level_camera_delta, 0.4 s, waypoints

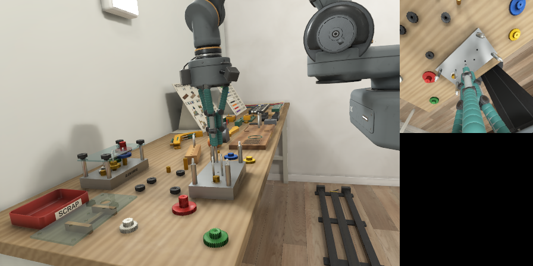R 27 148 648, 1 100 0, 30 -1 95, 4. Base. Camera 1062, -2 19 98, 100 8 0

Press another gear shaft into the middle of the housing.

R500521501500501501497
